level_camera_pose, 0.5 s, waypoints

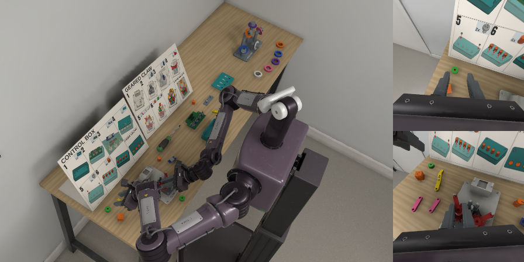R 62 1599 911, -74 67 1, 2 0 100, 14. L -119 1559 802, -62 77 18, 29 0 96, 36. Base. Camera 1674, 10 79 60, 99 -13 0
R516900478426567501502500600014 L470890450438577518529500596036 B500500500

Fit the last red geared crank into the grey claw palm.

R516900478426567501502501600000
